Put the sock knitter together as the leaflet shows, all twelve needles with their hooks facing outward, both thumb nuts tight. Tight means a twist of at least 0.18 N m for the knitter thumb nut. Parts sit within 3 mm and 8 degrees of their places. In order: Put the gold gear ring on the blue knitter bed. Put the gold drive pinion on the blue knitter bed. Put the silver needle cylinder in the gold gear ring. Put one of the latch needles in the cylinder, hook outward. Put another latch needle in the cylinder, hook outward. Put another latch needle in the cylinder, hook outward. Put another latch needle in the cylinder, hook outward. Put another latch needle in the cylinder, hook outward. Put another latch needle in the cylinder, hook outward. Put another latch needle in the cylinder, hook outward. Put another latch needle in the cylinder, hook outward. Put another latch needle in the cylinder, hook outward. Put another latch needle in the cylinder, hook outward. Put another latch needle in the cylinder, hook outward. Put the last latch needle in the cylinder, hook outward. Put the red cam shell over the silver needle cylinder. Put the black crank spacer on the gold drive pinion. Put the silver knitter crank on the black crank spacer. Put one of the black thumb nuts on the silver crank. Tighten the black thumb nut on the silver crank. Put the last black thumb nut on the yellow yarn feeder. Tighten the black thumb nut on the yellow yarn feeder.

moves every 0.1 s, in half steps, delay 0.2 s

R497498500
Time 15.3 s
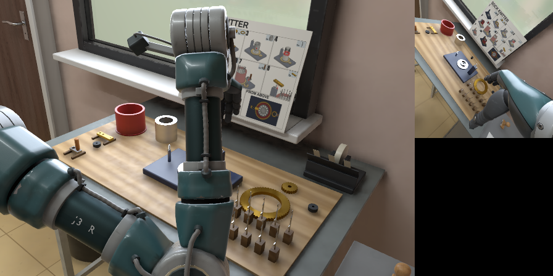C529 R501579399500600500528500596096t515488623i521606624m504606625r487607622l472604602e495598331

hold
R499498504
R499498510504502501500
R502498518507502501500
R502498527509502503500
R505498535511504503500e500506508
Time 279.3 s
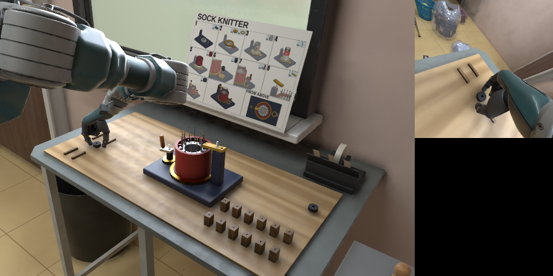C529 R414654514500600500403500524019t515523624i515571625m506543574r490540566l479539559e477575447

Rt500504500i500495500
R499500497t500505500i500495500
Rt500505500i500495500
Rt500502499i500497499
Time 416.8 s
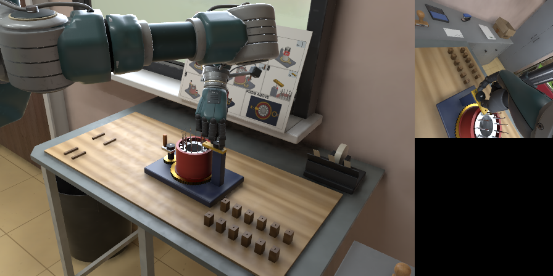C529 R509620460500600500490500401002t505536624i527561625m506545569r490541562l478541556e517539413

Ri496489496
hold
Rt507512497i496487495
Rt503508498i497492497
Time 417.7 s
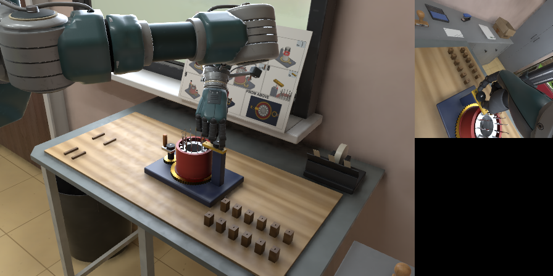C529 R509620460500600500490500401004t503535624i528563625m506545569r490541562l478541556e517539413

Rt512495500i488504500
Rt498501500i501499500
Rt500499500i500499500m500499503r500500502l501499502
Rt503497500i497499500m500499504r500499503l501498503
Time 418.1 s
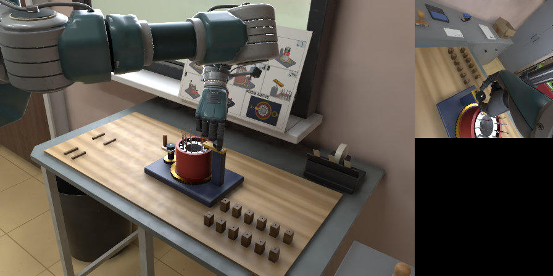C529 R509620460500600500490500401014t511528624i520569625m506545569r490541562l478541556e517539413

Rt507499500i493503500m500499504r500499504
R499498497t505506500i495499500l500499502
R500498496t502505500i498497500
R500498496498500499500t501505500
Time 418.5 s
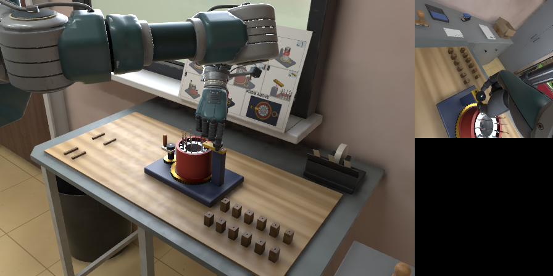C529 R509620460500600500490500401015t513526624i517569625m506544573r490540565l479539559e517539413

Rt501499500i500496500
Ri500495500
hold
Ri501495500
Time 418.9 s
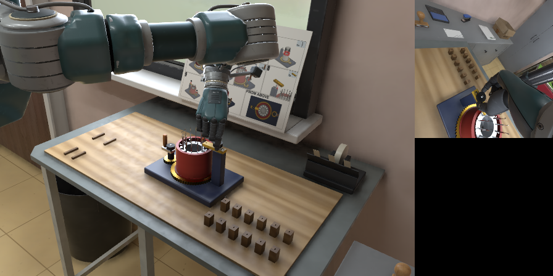C529 R510620460500600500490500401012t514528625i515566625m506544574r490540566l478539560e517539413

Rt501509498i501494498
R497500501t503521494i503483494m500500498r500500498l500501498
Rt504532488i505473488m500500497r500500497l501500497
Rt504534486i505471486l501501497
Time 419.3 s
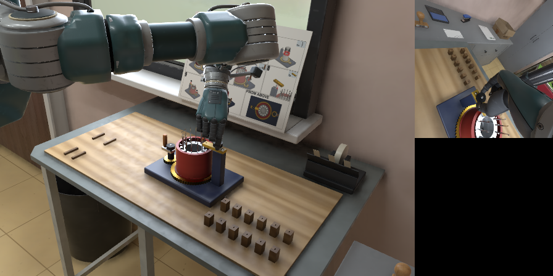C529 R510620460500600500489500401011t514527625i516562625m506544574r490540566l478539559e517539413

Rm500500497r500500497l501501497
Ri506471486m500500497r500500497
R497498498500506500500m500500497l500500498
R497498498500514500500t505532487m500500497r500500497l500500498
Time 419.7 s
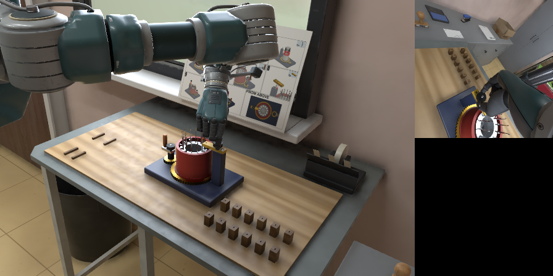C529 R510620460500600500489500401008t514530624i517562625m506544570r490540562l479540556e517539413

R497498498500520500500
R497498498500522500500m500500497r500501497l500501498
R497498498501522498500
R496498500500522500500m500500497r500501498l500501498
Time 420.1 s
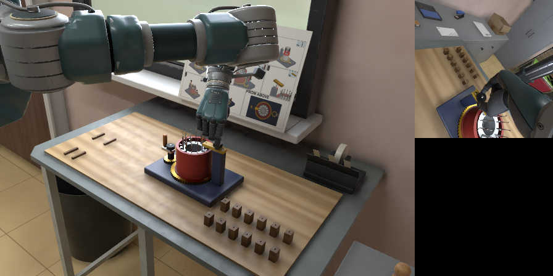C529 R510620460500600499479499402009t513529624i515562625m507544567r490540559l479540553e517540413

R496498500500522500500
R497498498500522500500
R497498498501522498500m500501499r499501499
R497498498500522500500
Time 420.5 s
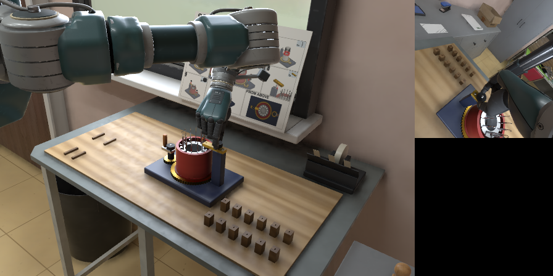C529 R510620460500600499464499407009t513529624i515562625m507544564r491541557l478542551e518541412

R497498498500522500500
R497498498500522500500t507533486r500502499
R497498498500522500500
R497498498502522501500
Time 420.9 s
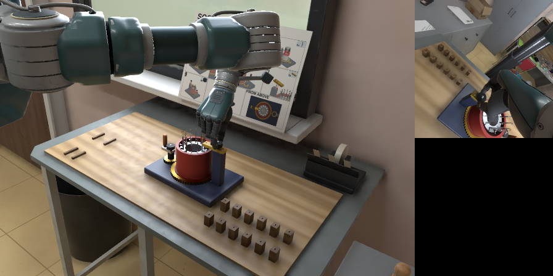C529 R510620460501600499450500413009t513529624i515562625m507545563r490542556l478542551e518541410

R497498498500522500500
R497498498500522500500
R497498498500522500500
R497498498500522500500
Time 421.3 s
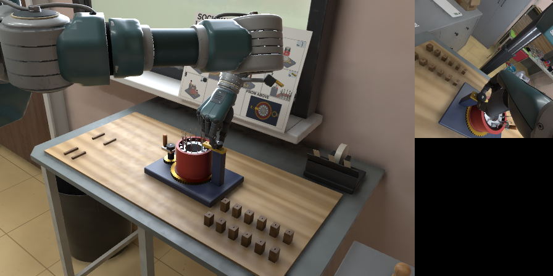C529 R510620460500600499438500422009t513529624i515562625m507545563r490543556l478542551e519542408

R497498498500522500500
R497498498500524500500
R497498498501524498500
R497498498500522500500
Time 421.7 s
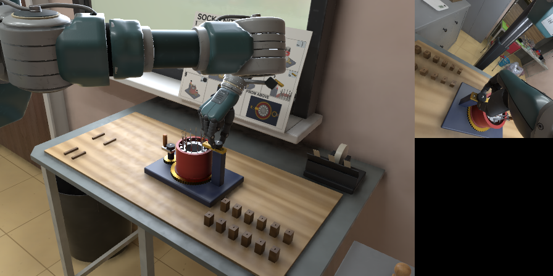C529 R510620460500600499426499433009t513529624i515562625m507545563r490543556l478542551e520543406

R497498498500522500500
R497498501500522500500t510533486i506472487
R496498500500522500500
R496498500500522500500
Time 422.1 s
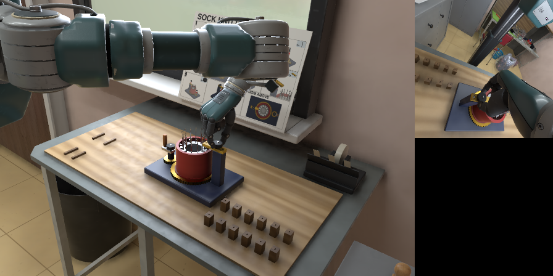C529 R510620460500600499416500445009t511530624i515562625m507545563r490543556l478542551e521543403

R497498498500522500500e503494488
R498498499501522498500
R497498498501520498500
R498498499502514501500
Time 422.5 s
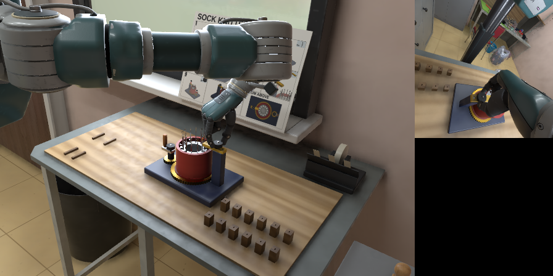C529 R510620460500600499409500459009t512530624i515562625m507545563r490543556l478542551e521543400

R498498499502510501500
R498498499500508500500
R497498498500508500500
R498498499500508500500t512533486
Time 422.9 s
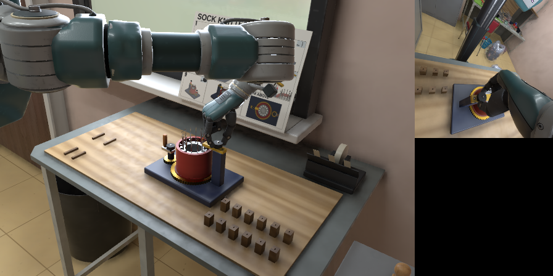C529 R510620460500600500406500467009t512530624i515562625m507545563r490543556l478542551e522542398

R498498499500508500500
R496498500500508500500
R497498498500508500500
R498498499501508498500
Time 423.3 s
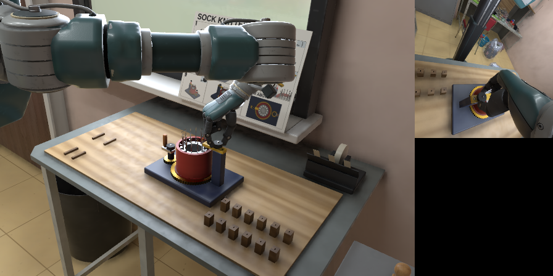C529 R510620460500600499404499472009t512530624i515562625m507545563r490543556l478542551e522542397

R498498499501510498500
R498498499500510500500
R498498499500508500500
R498498499500508500500
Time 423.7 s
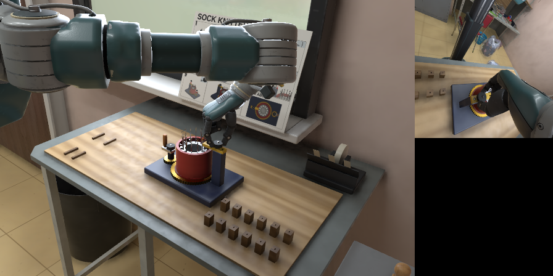C529 R510620460500600500403500477009t512530624i515562625m507545563r490543556l478542551e522542396

R498498499500508500500
R497498498500508500500
R497498498500510500500t513533486
R498498499500510500500
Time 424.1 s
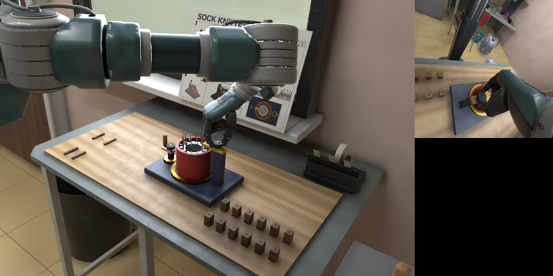C529 R510620460500600499402500482009t512530624i515562625m507545563r490543556l478542551e522543395

hold
hold
R497498498500500500500
hold
hold
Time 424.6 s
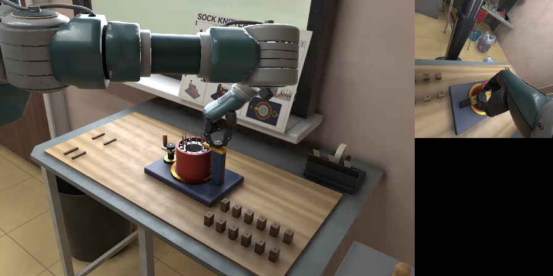C529 R510620460500600499401499486009t513530624i515562625m507545563r490543556l478542551e523543393

hold
Rt513534485i505472488
R497498498500504500500
R497498498500512500500
R497498498500518500500
R498498496500522500500i504471486
